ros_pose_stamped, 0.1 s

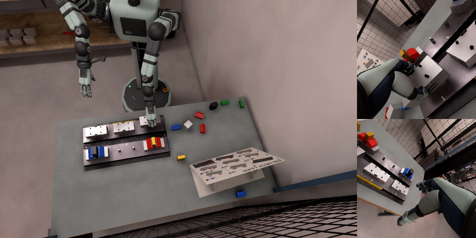R 540 -160 1178, 0 0 -100, 100 0 0, 81, tips 13 -10 103, 18 89 104, 3 90 105, -11 90 102. L 612 141 991, 1 -1 -100, -97 -26 -1, 50, tips 12 -8 105, 18 -70 105, 3 -70 105, -10 -71 102. Base. Camera 1109 254 2129, -42 4 -91, -7 99 8
right_pose: {position: {x: 0.5395, y: -0.1600, z: 1.1778}, orientation: {x: -0.707, y: -0.707, z: 0.001, w: 0.001}}
right_gripper: {position: 0.0806}
right_thumb: {thumb_x: 0.0125, thumb_y: -0.0103, thumb_z: 0.1033}
right_index: {index_x: 0.0177, index_y: 0.0890, index_z: 0.1043}
right_middle: {middle_x: 0.0033, middle_y: 0.0896, middle_z: 0.1053}
right_ring: {ring_x: -0.0105, ring_y: 0.0899, ring_z: 0.1022}
left_pose: {position: {x: 0.6118, y: 0.1411, z: 0.9906}, orientation: {x: 0.794, y: -0.608, z: 0.005, w: 0.000}}
left_gripper: {position: 0.0499}
left_thumb: {thumb_x: 0.0121, thumb_y: -0.0076, thumb_z: 0.1045}
left_index: {index_x: 0.0178, index_y: -0.0699, index_z: 0.1055}
left_middle: {middle_x: 0.0034, middle_y: -0.0704, middle_z: 0.1054}
left_ring: {ring_x: -0.0105, ring_y: -0.0708, ring_z: 0.1024}
base: {forward: 0.0000, left: 0.0000, turn_left: 0.000}

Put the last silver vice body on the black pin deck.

right_pose: {position: {x: 0.5392, y: -0.1600, z: 1.1779}, orientation: {x: -0.707, y: -0.707, z: 0.002, w: 0.000}}
left_pose: {position: {x: 0.6116, y: 0.1424, z: 0.9862}, orientation: {x: 0.794, y: -0.608, z: 0.005, w: 0.000}}
left_gripper: {position: 0.0350}
left_thumb: {thumb_x: 0.0147, thumb_y: -0.0451, thumb_z: 0.0940}
left_index: {index_x: 0.0175, index_y: -0.0484, index_z: 0.1010}
left_middle: {middle_x: 0.0039, middle_y: -0.0592, middle_z: 0.1032}
left_ring: {ring_x: -0.0105, ring_y: -0.0655, ring_z: 0.1021}
base: {forward: 0.0000, left: -0.0001, turn_left: 0.000}
